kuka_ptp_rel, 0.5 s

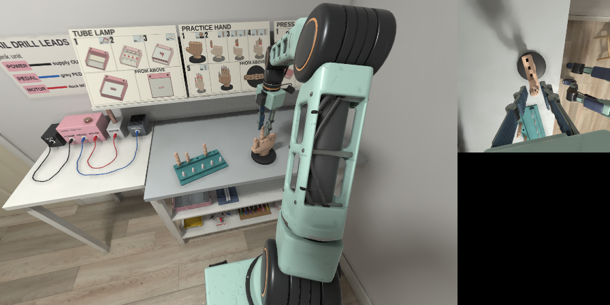R joints 20 31 9 84 -5 65 -120, 561 -134 195, 0 0 -100, -94 -33 0, 34. Torso joints 305. Camera -1 121 662, 68 -12 -72, -18 -98 0

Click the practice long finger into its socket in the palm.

PTP_REL {A1 -4.60, A2 -3.94, A3 1.49, A4 -3.98, A5 0.10, A6 8.12, A7 5.59}
